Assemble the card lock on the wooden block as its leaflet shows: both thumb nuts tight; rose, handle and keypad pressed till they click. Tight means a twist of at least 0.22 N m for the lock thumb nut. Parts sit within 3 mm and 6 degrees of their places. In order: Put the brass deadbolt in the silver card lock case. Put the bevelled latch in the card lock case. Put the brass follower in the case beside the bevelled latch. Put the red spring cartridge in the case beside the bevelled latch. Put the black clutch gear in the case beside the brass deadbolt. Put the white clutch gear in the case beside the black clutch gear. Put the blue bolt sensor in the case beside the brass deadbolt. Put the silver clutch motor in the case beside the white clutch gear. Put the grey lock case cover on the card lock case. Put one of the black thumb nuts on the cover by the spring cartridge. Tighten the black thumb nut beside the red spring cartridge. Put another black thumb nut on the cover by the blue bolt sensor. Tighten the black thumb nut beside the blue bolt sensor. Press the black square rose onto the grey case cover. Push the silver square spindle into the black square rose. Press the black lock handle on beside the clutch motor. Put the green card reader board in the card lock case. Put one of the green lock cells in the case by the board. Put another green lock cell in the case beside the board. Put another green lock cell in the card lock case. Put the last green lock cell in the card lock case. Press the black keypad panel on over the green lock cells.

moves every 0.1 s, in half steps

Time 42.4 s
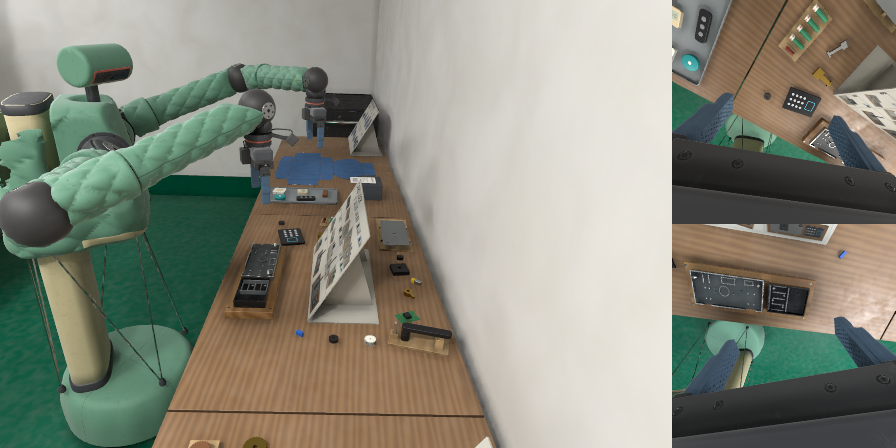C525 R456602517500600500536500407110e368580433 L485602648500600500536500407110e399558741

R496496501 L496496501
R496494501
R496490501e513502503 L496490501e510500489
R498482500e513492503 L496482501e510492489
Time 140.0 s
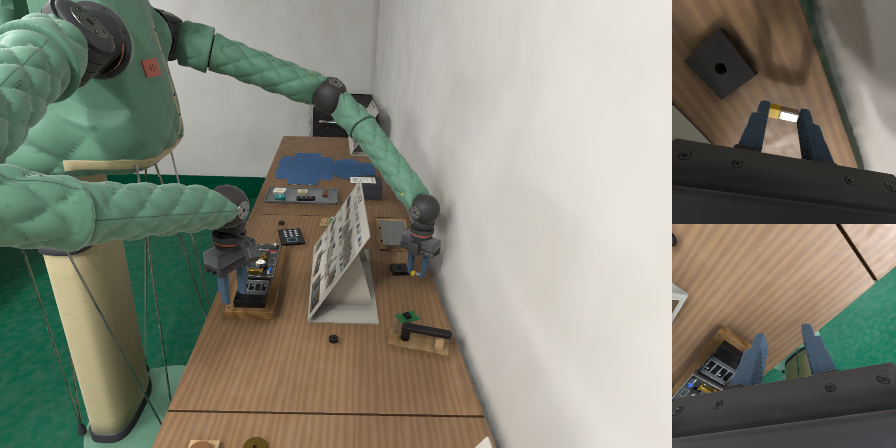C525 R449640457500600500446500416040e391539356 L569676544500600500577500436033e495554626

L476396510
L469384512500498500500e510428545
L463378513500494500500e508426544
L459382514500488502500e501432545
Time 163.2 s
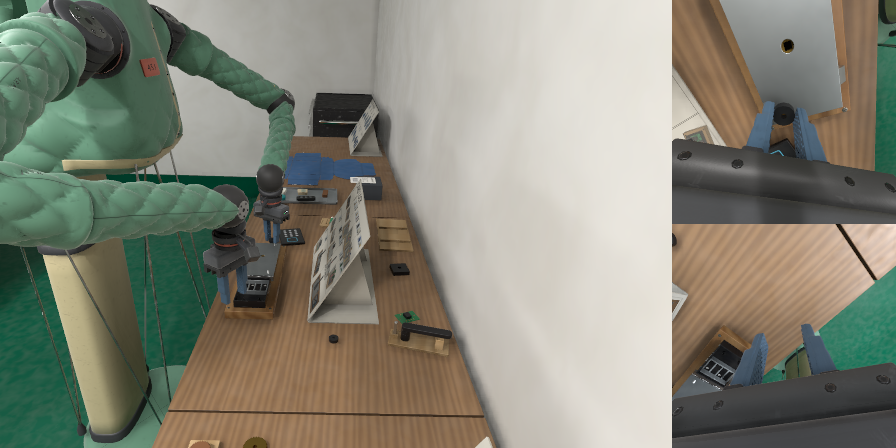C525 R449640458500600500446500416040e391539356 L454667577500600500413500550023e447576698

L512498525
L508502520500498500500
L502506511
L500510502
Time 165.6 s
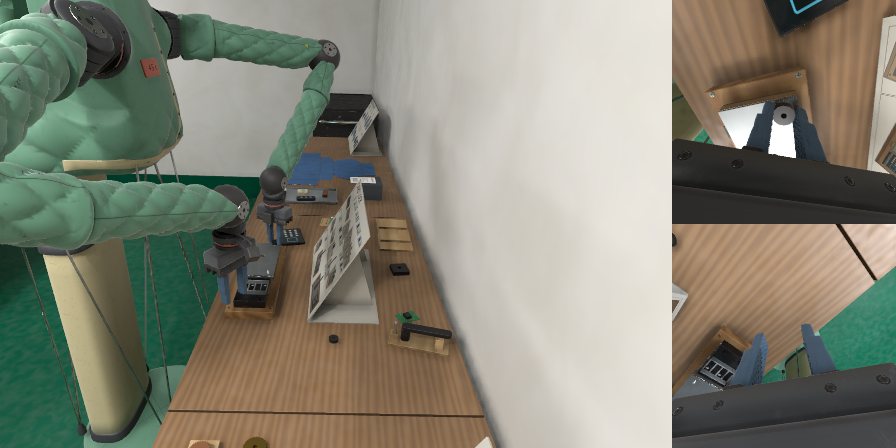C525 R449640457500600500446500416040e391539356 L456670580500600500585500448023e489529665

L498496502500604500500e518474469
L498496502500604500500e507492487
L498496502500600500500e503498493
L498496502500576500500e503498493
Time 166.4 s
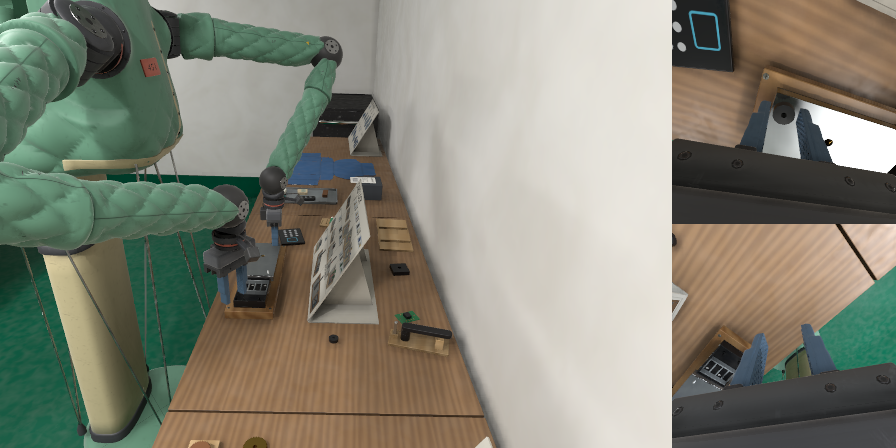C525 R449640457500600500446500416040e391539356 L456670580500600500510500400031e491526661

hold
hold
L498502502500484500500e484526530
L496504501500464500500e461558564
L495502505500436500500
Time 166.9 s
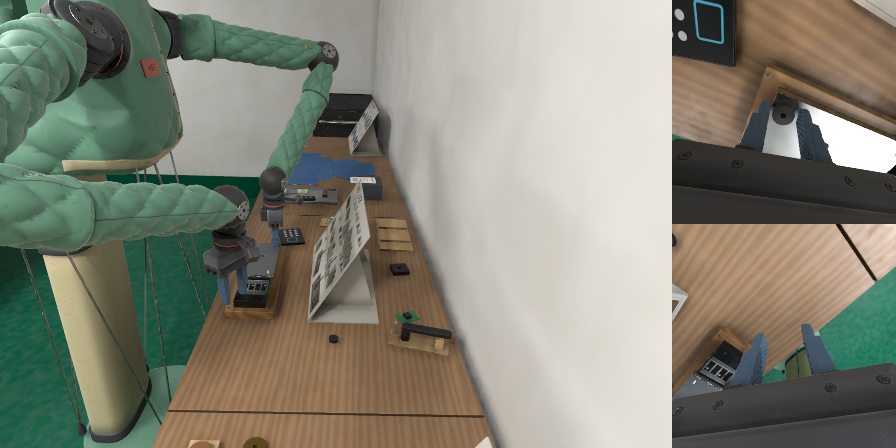C525 R449640457500600500446500416040e391539356 L456670580500600501519501402031e487532669

L497498504498414500500
L498500502498406500500e451560556
L498500502500402498500
L498498500500400498500e451558543
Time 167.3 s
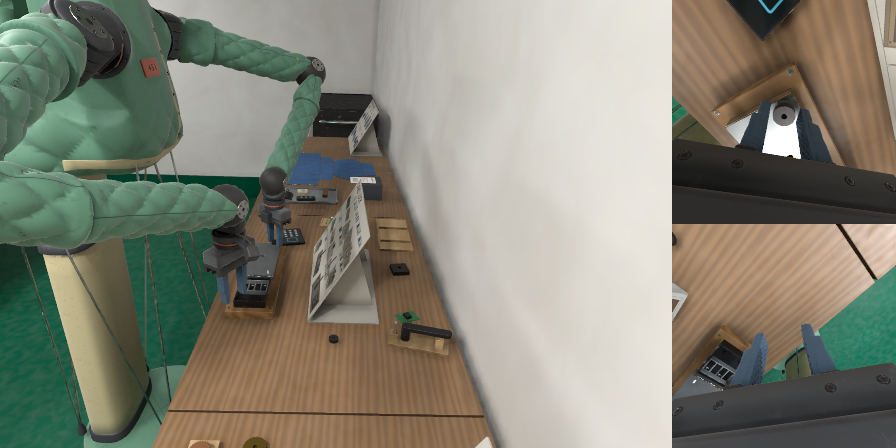C525 R449640458500600500446500416040e391539356 L456670580500600500580501440031e475546683

L498498500500402500500
L498500502500402500500
L497500504500400498500e451552531
L497498504500402498500
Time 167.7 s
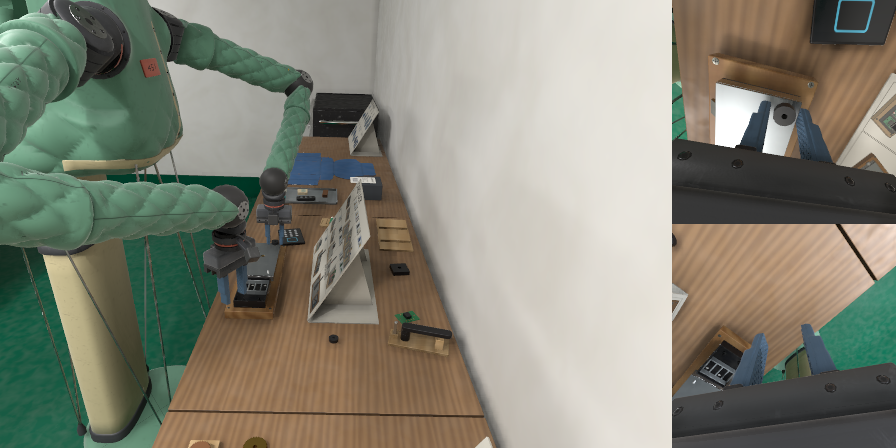C525 R449640457500600500445500416040e391539356 L456670580499600501599501511031e464558692

L498498502498400498500e455546522
L498500502498402498500
L498498500500402498500
L498498502500402500500e457544512
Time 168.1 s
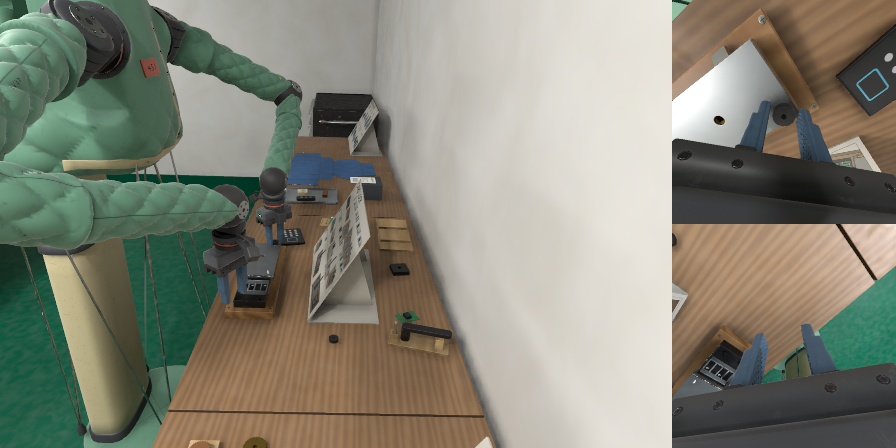C525 R449640458500600500446500416040e391539356 L456670580500600500565500576031e453569697

L500498502500400500500
L500498502500402498500e462540507
L498500502500402498500
L498500502500402498500e460538505
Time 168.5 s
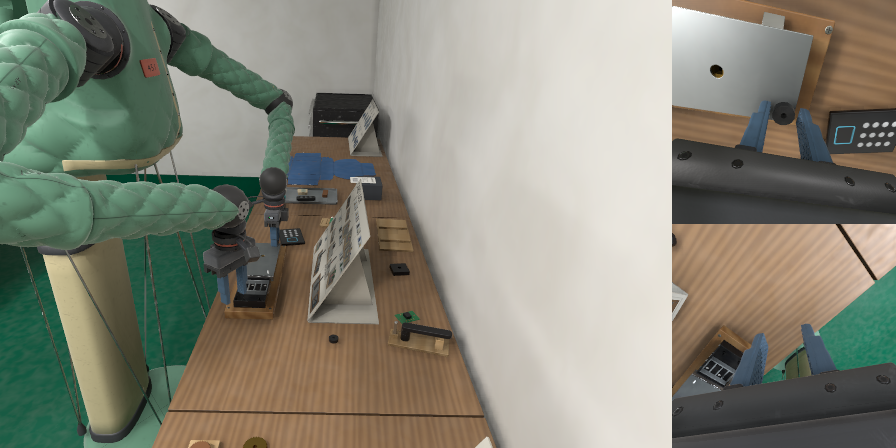C525 R449640458500600500446500416040e391539356 L456670580500600500505500600031e443578700

L498500502500404500500
L498498502500424500500
L498498502500452498500e486518499
L498498500500476498500
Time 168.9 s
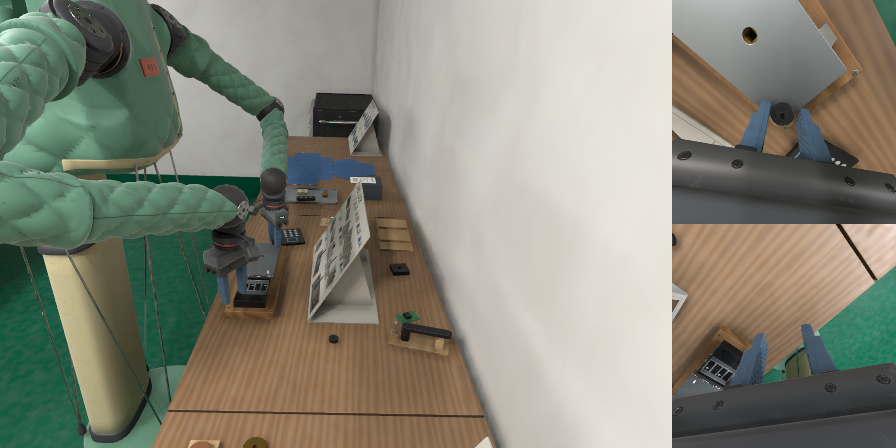C525 R449640458500600500446500416040e391539356 L456670580500600501442499582031e436584700

L500498500
hold
L498498502500500500469
hold
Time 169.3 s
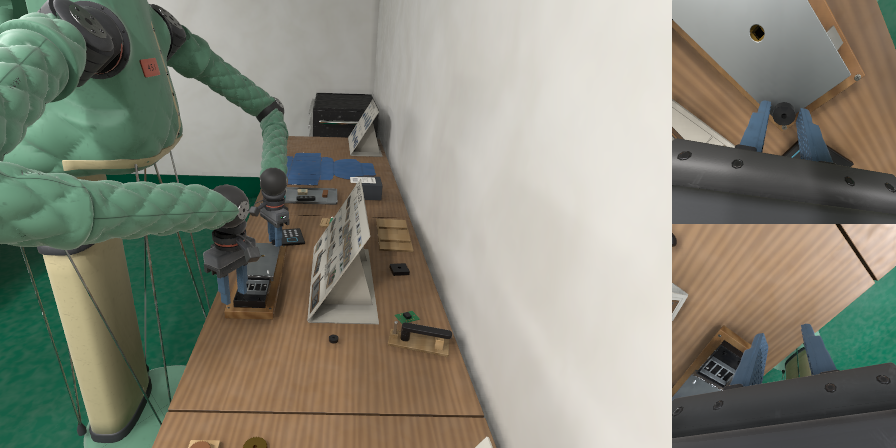C525 R449640457500600500446500416040e391539356 L456670580500600501439499580031e436584700

hold
hold
L498498502498508500500
L498498502498544500500
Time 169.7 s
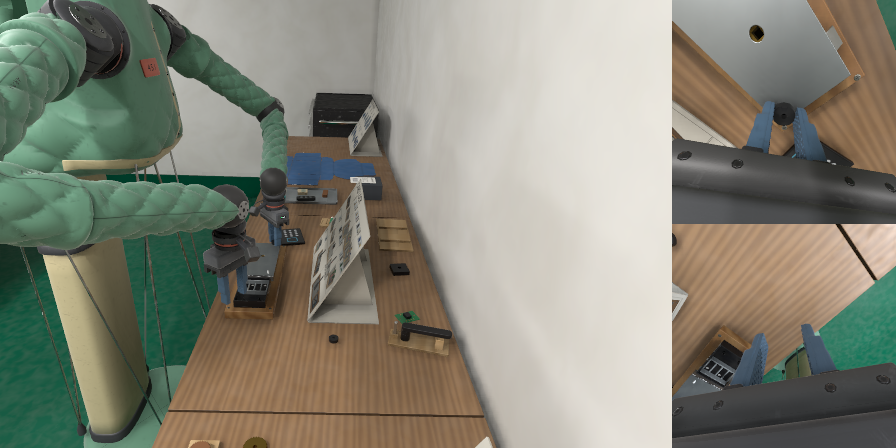C525 R449640458500600500446500416040e391539356 L456670580500600501440499580023e436584700

L498498502500582500500e542466494
L498498502500602500500
L498498502500602500500e549458491
L498498502500604500500
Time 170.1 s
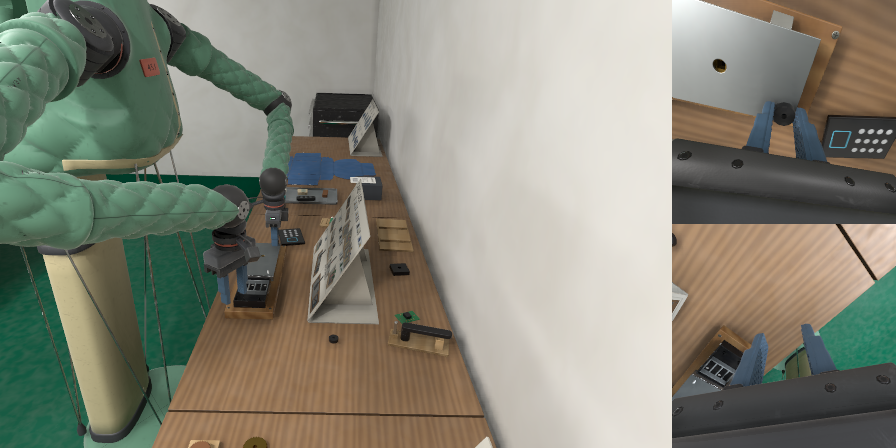C525 R449640458500600500446500416040e391539356 L456670580500600501506499600023e445576699

L498498502500604500500e549456487
L498498502500604500500
L498498502500604502500e552452482
L498498502500606502500
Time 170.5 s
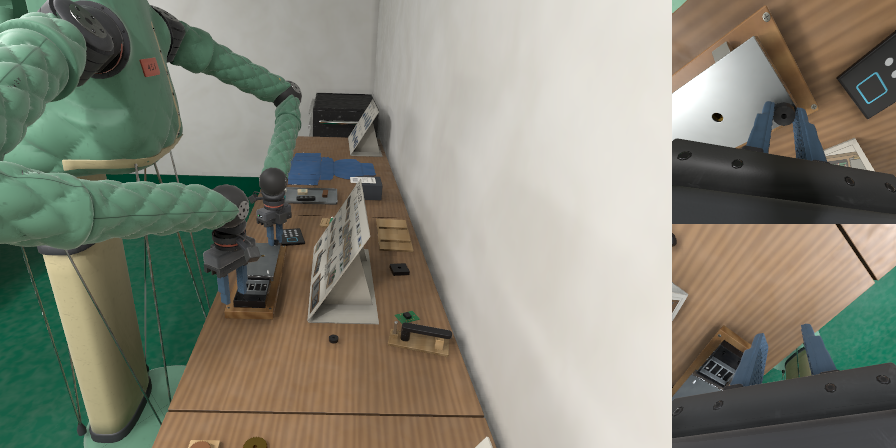C525 R449640458500600500446500416040e391539356 L456670580500600501568499573023e455567696

L498498502500602500500e554450476
L498498502500604500500
L498498502500602502500e555446466
L498498502500604502500
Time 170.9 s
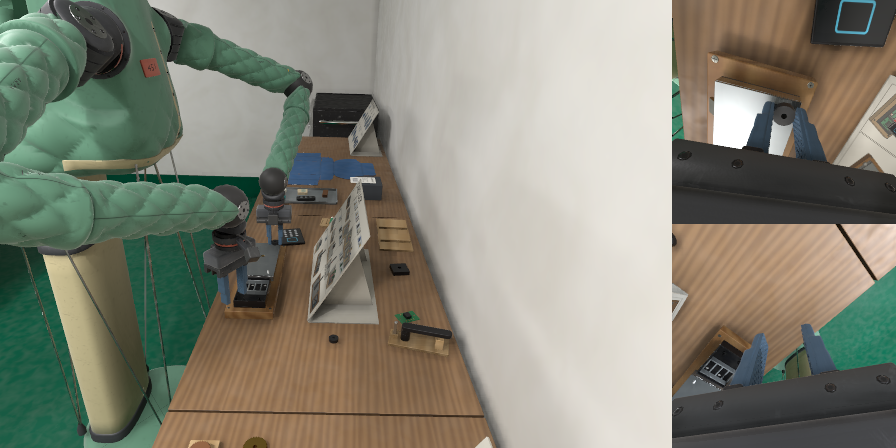C525 R449640457500600500446500416040e391539356 L456671580500600500600500504023e466556690

L498498502500604500500e560440455
L498498502500602500500
L498498502500606500500e562432441
L498498502500602500500
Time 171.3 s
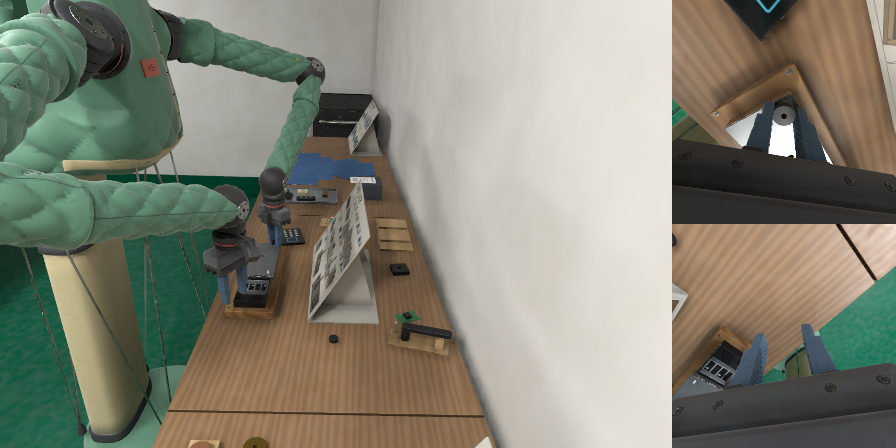C525 R449640458500600500446500416040e391539356 L456671580500600500566499425023e478543680

L498498502502600500500
L498498502502578500500e527472466
L497498504502548500515e497506504
L497498504500524500508
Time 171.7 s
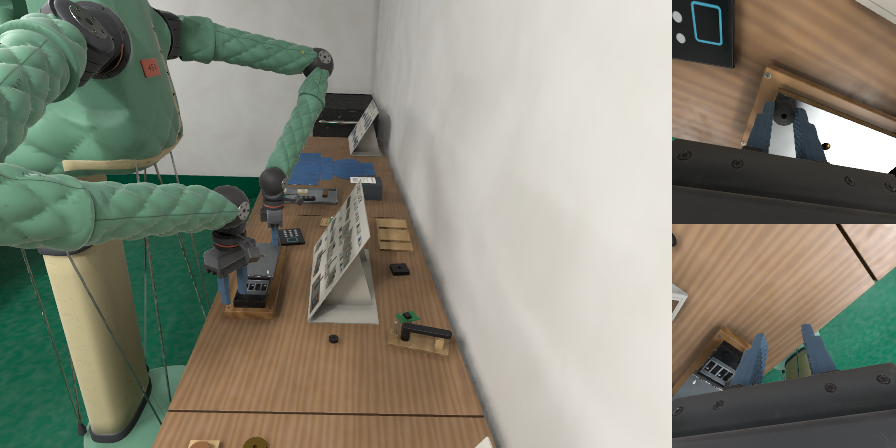C525 R449640457500600500446500416040e391539356 L456671580500600500513500401025e483537674

L497498504500508500500
hold
hold
hold
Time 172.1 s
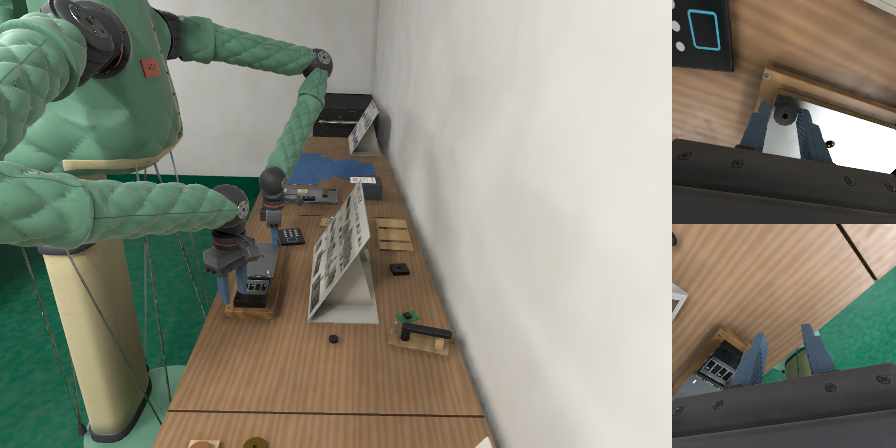C525 R449640458500600500446500416040e391539356 L456671580500600500510500400031e483537674

hold
hold
hold
hold
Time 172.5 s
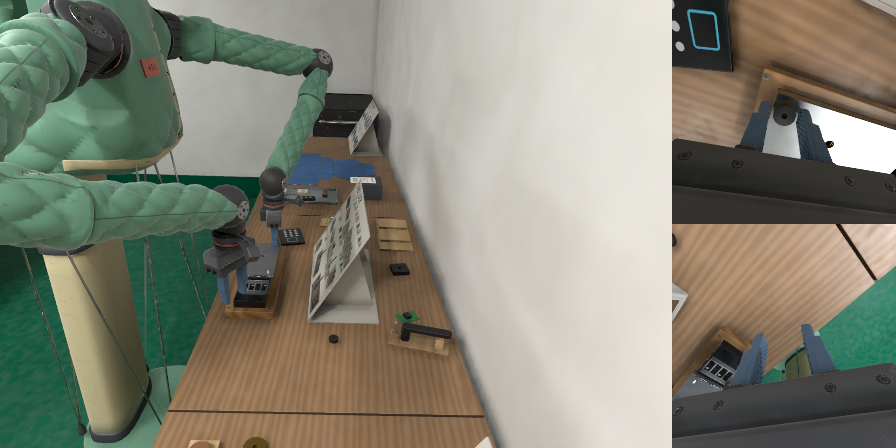C525 R449640458500600500446500416040e391539356 L456671580500600500510500400031e483537674

L498498502500484500500e479528522
L498498500500464500500e458552547
L498498502500438500500
L498498502500414500500
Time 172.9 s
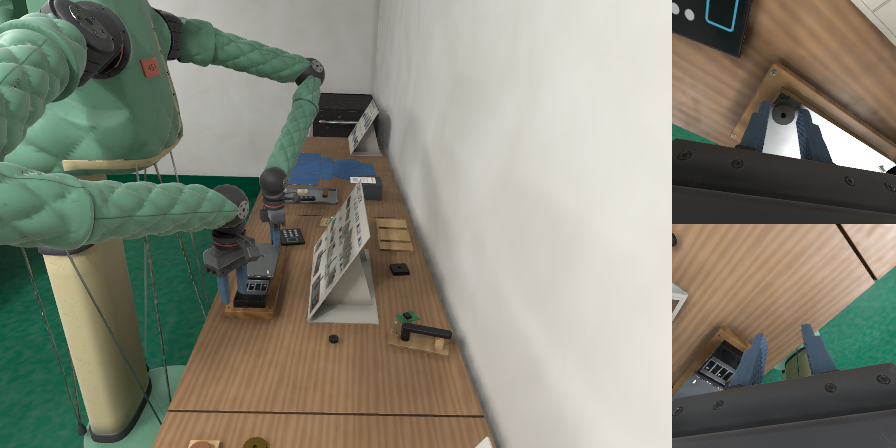C525 R449640458500600500446500416040e391539356 L456670580500600500536501407031e476545682

L498500502500402500500
L498500502500400498500e448558539
L498498502500402498500
L498498502498400498500e454546528
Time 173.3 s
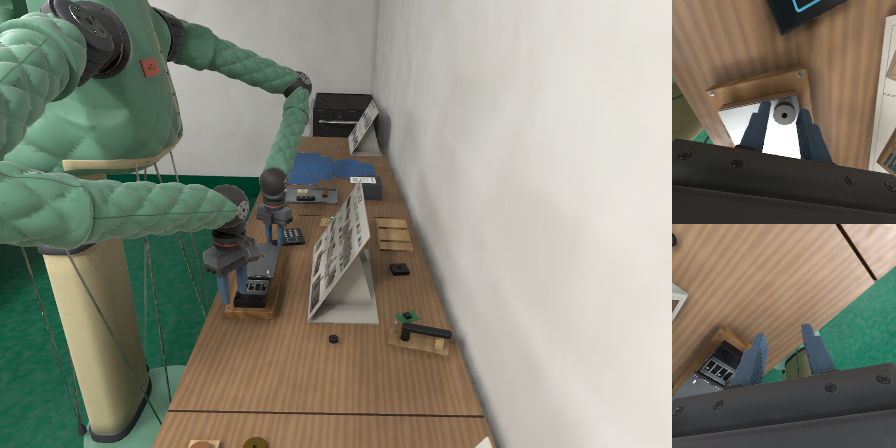C525 R449640457500600500446500416040e391539356 L456670580499600501594501465031e464558691

L500498502498402498500
L500498502500402498500
L498500502500400500500e456546516
L498500502500402500500
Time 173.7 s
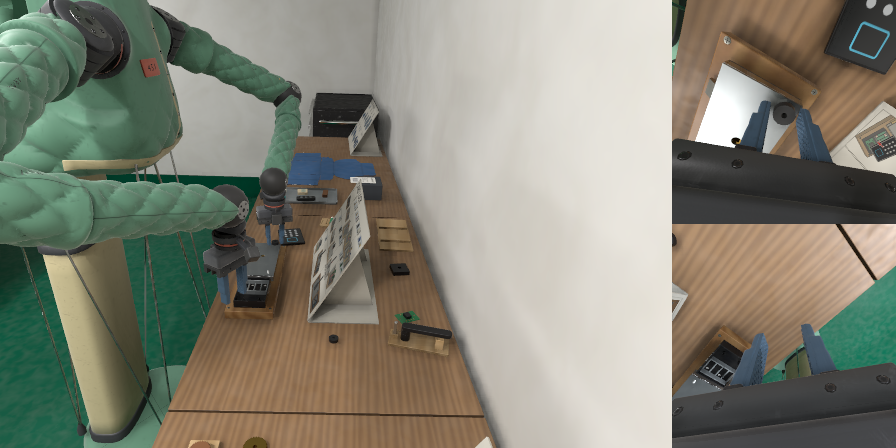C525 R449640458500600500446500416040e391539356 L456670580499600500592501539031e454568697

L498498502500402498500
L498498502500400498500e460542508
L498498502500400498500
L498500502500402498500
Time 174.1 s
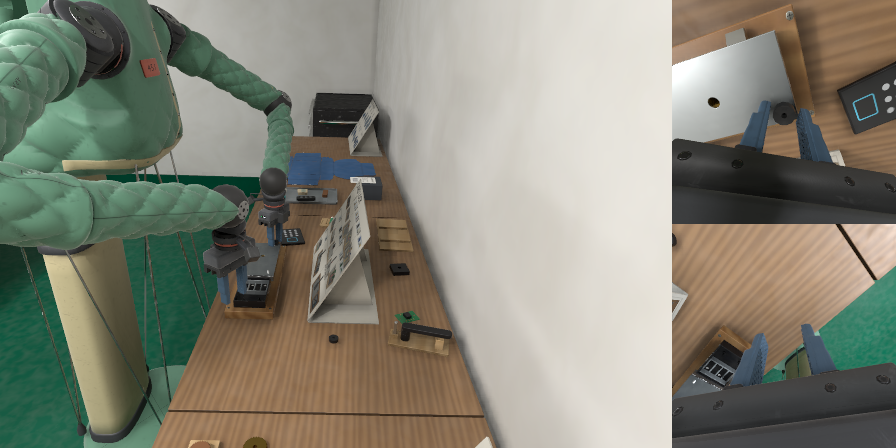C525 R449640458500600500446500416040e391539356 L456670580500600501541500591031e444578699

L498500502500402500500e461538503
L500498502500400500500
L498498502500398498500e461536501
L496500501500404498500
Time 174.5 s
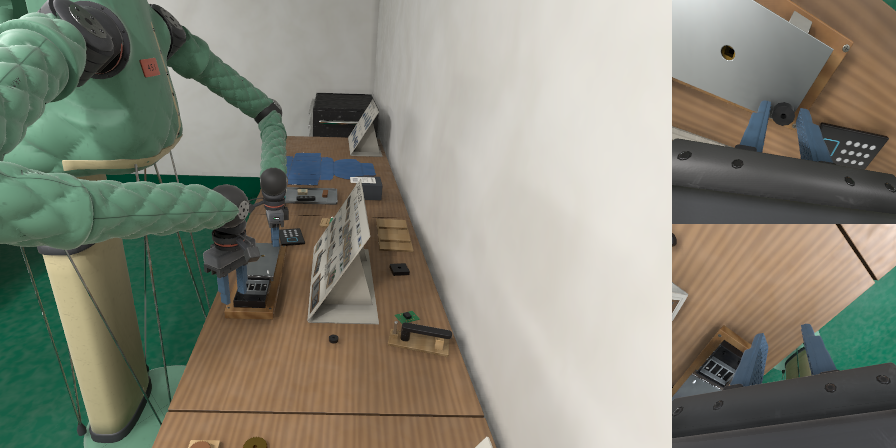C525 R449640458500600500446500416040e391539356 L456670580500600500467499594031e434586700

L498498500500426498500e484518497
L500498502500450498500
L500498502500474500500
hold
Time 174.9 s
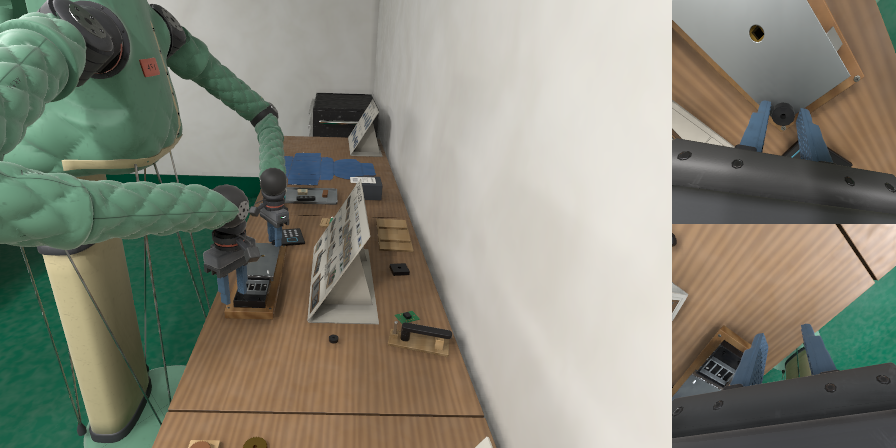C525 R449640458500600500446500416040e391539356 L456671580499600501439499579031e430589700

hold
L498498502500500498469
hold
hold
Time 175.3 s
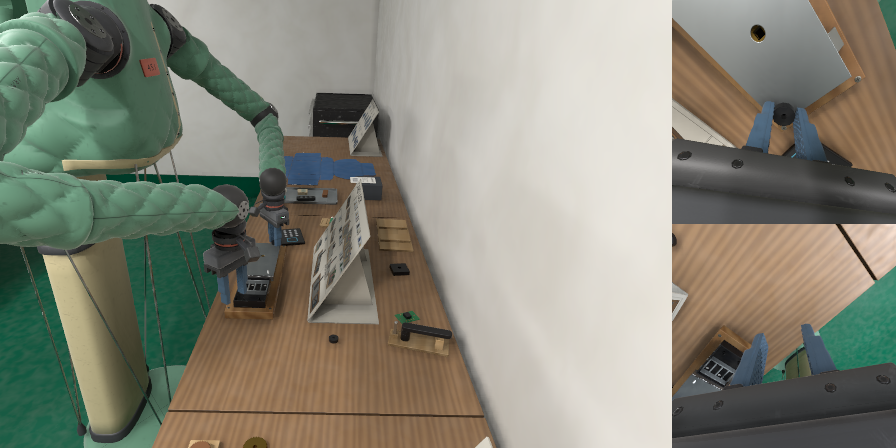C525 R449640458500600500446500416040e391539356 L456671580500600501438500579024e430589700

L498498502
L498498502498508500500
L498498502498544500500e529478499
L498498502500584500500
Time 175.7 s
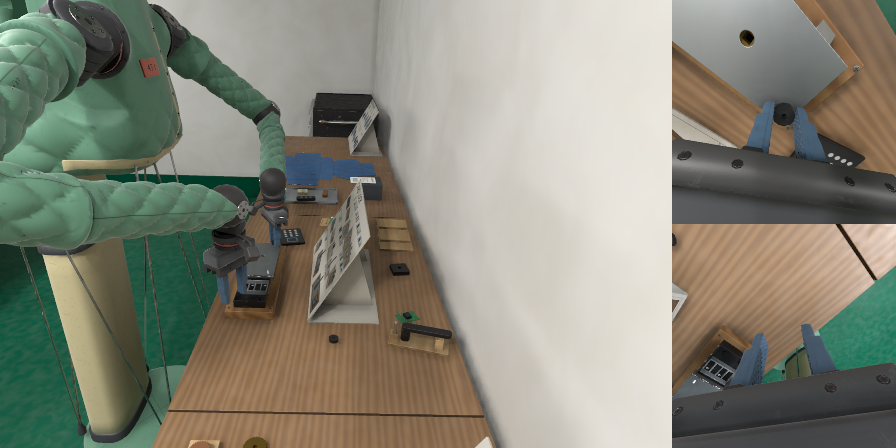C525 R449640458500600500445500416040e391539356 L456671580500600500458500591023e432587701

L498498502500602500500
L498498502500604500500e550458493
L498498502500604500500
L498498502500602500500
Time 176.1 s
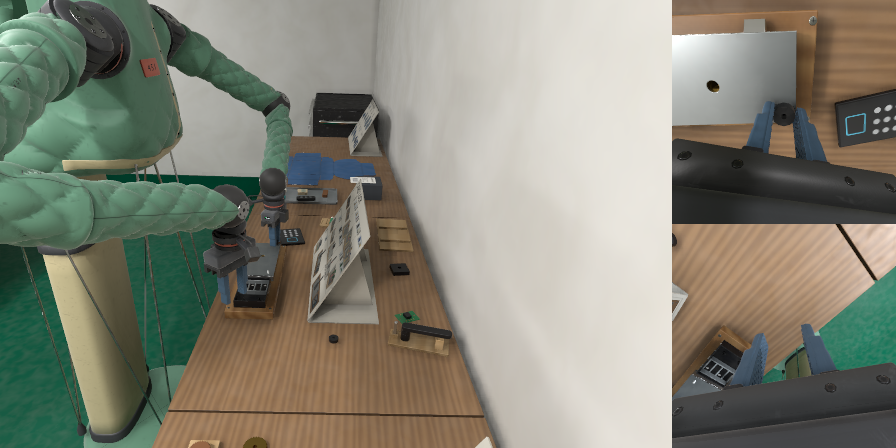C525 R449640458500600500446500416040e391539356 L456671580500600500535500594023e442579700

L498498502500602500500e549458487
L498498502500602500500
L498498502500604500500e555452480
L498498502500606500500
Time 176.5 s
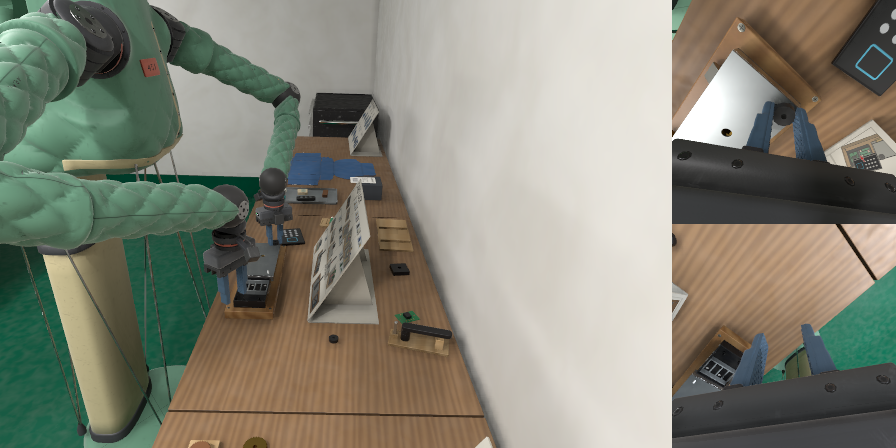C525 R449640458500600500446500416040e391539356 L456671580500600500591500542023e452569697

L498498502500604500500
L498498502502604500500e554452472
L498498502502602500500
L498498502500606500500e560444463
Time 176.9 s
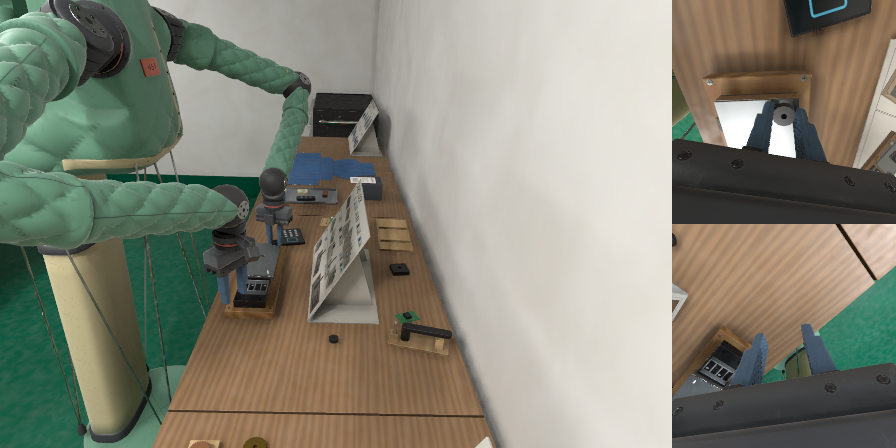C525 R449640458500600500446500416040e391538356 L456671580500600500596500473023e463559692

L498498502500602500500
L498498502500602500500e558442454
L498498502500602500500
L498498502500600500500
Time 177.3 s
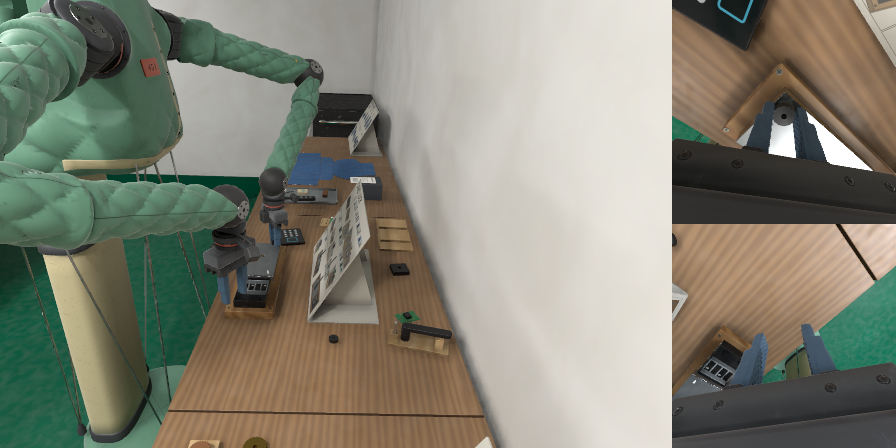C525 R449640457500600500446500416040e391539356 L456671580500600500542500409023e475546683

L498498502500578500500e528472471
L498498502502552500515e498508500
L498498502500526500508
hold
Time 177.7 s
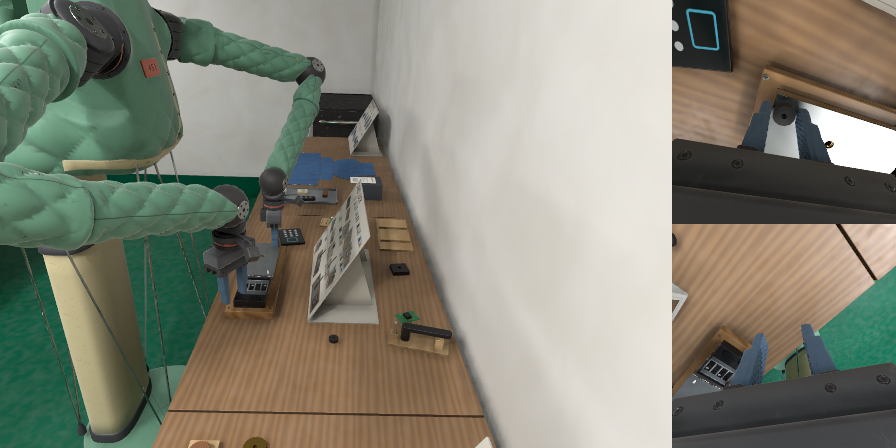C525 R449640458500600500446500416040e391539356 L456671580500600500510500400031e477544682

L498498502
hold
hold
L500498500500484500500e478528518
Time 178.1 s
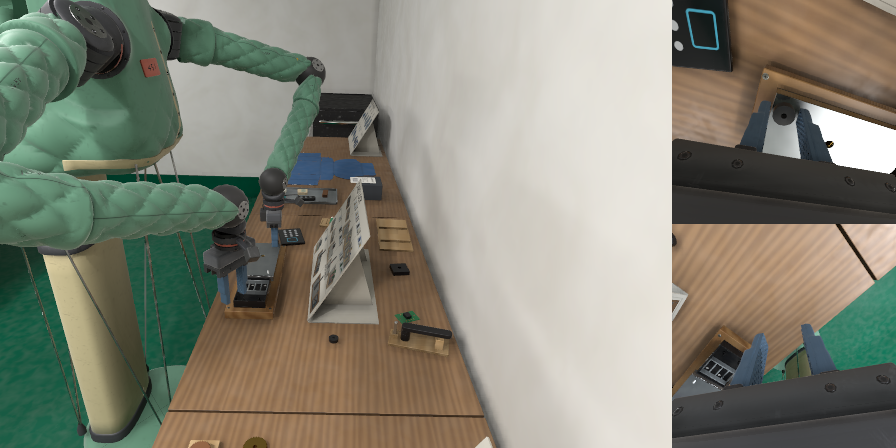C525 R449640457500600500446500416040e391539356 L456671580500600500511500401031e477544681

L500498500500464500500e456552536
L497498504500438500500
L497498504500414500500
L498498502500404498500
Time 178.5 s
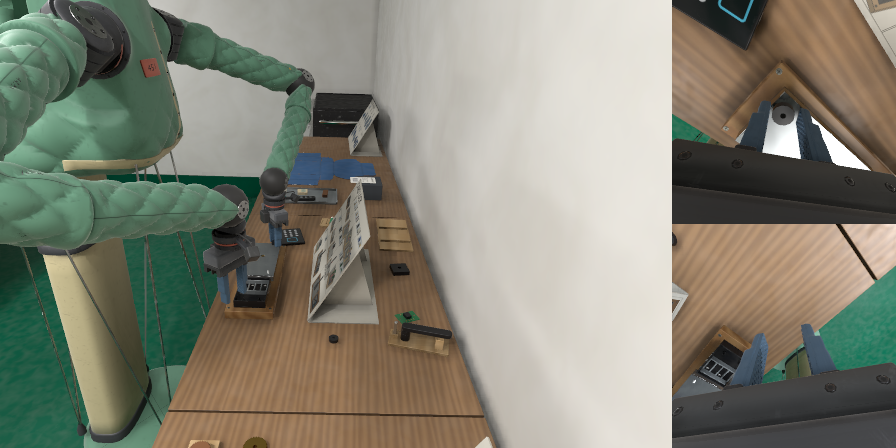C525 R449640458500600500446500416040e391539356 L456671580499600500560501420031e466556690

L498498500500400498500
L498498500500402498500e455548520
L498500502500402500500
L498500502498402500500e456542516
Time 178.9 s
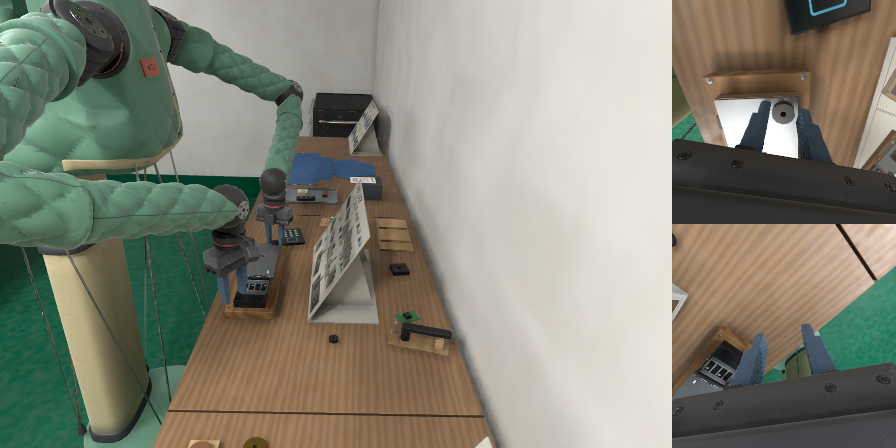C525 R449640457500600500446500416040e391539356 L456671580499600501598501482031e455567696

L497500504498404498500
L500498502500402498500
L498498502500404498500e469534504
L498498502500406498500e479522502
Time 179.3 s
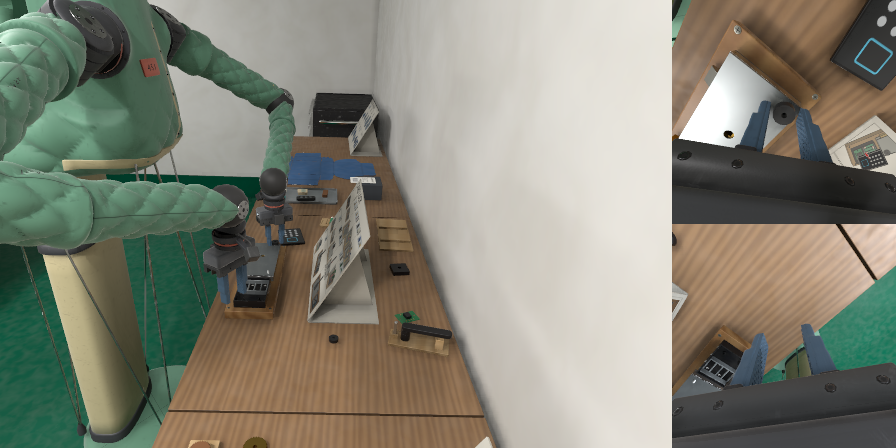C525 R449640458500600500446500416040e391539356 L456671580500600500589500546031e446576699

L498498502500406500500
L500500502500406500500e467534504
L498500502500402498500
L498498502500402498500
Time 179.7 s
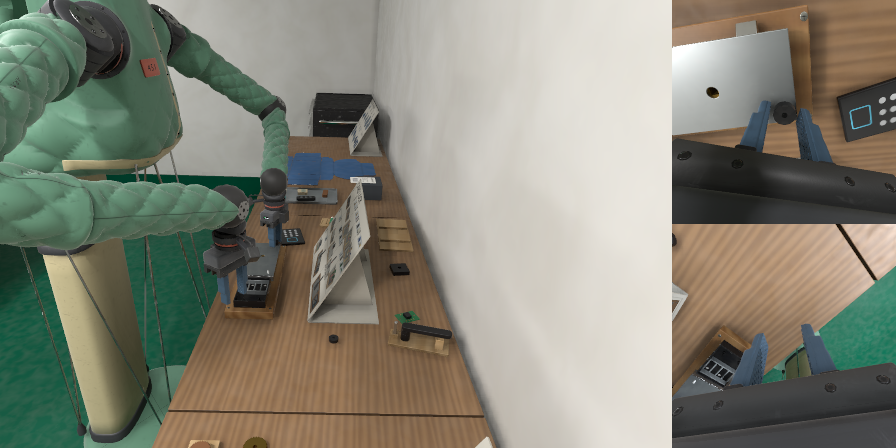C525 R449640457500600500446500416040e391539356 L456671580500600501527500596031e438583700

L498498502500404498500e462536499
L498498502500402500500
L498498500500404500500
L498500502500426498500e473528495
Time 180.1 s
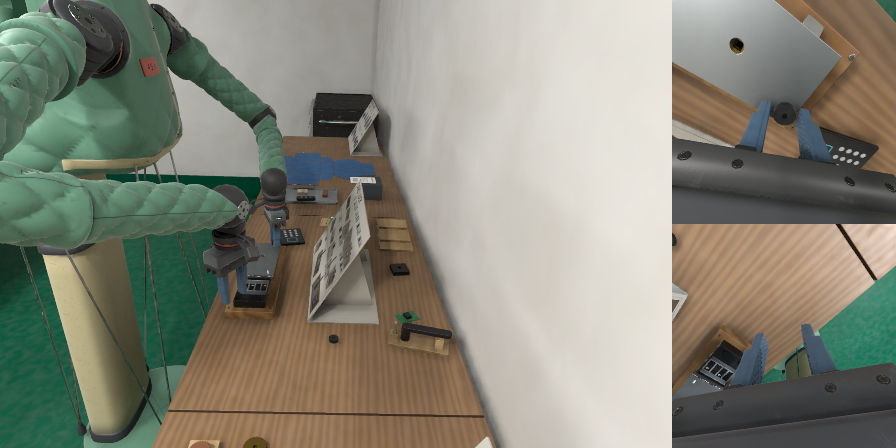C525 R449640458500600500446500416040e391539356 L456671580499600500457499590031e428591700

L498498502500448498500
L500498502500474500500
L498498502500490500500
hold
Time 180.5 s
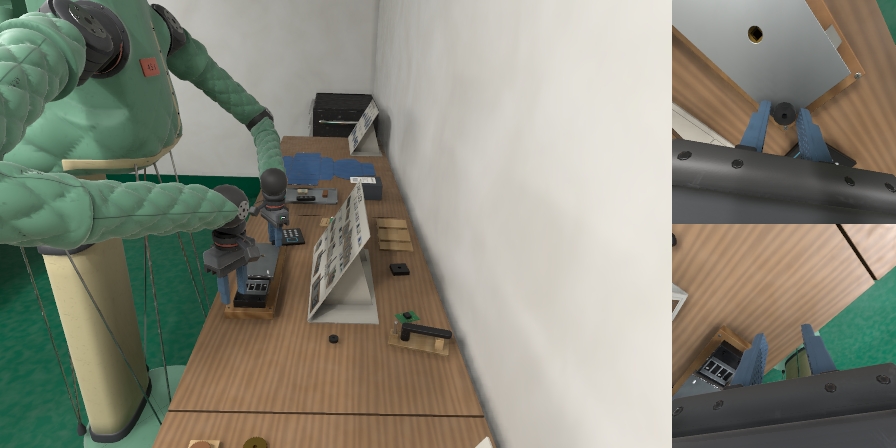C525 R449640458500600500446500416040e391539356 L456671580500600501442499581031e425593700

L498498502500502500469
hold
hold
hold
